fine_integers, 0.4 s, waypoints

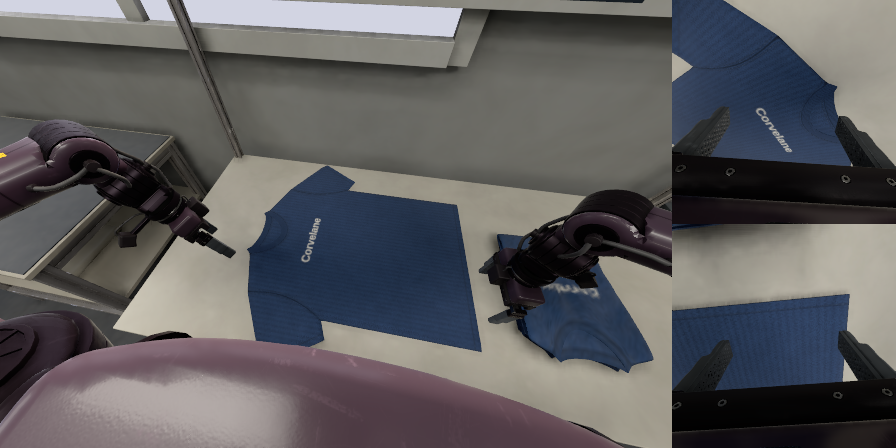R 371 -310 123, 0 0 -100, -100 0 0, 110. L 356 348 186, 9 -35 -93, 56 79 -24, 110. Base. Head 11 54. Camera 126 15 652, 58 11 -81, 19 -98 0
37136,-31022,12254,22228,-22184,4,11000,35591,34791,18592,8323,27928,-4641,11000,0,0,0,1911,9418

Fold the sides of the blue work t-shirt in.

37110,-31024,12241,22230,-22184,-3,11000,36297,29977,14617,14323,25903,-3682,11000,-2,-1,-2,1911,9415
